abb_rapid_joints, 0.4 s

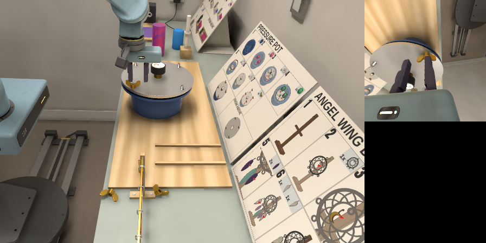R joints 26 24 29 110 -31 57 -95, 513 -27 159, 0 0 -100, -100 -2 0, 31. Torso joints 448. Base. Camera 565 -737 549, 11 79 -60, 99 -8 8
MoveAbsJ [25.8,24.4,29.1,110.2,-30.7,57.4,-95.2], vmax, fine, tool0;
g_MoveTo 30.5;
Set_torso [447.7];
Set_base [0.0,0.0,0.0];

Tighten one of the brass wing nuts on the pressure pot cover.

MoveAbsJ [33.8,26.7,40.1,110.3,-37.9,59.3,-139.4], vmax, fine, tool0;
Set_base [0.0,0.1,0.0];
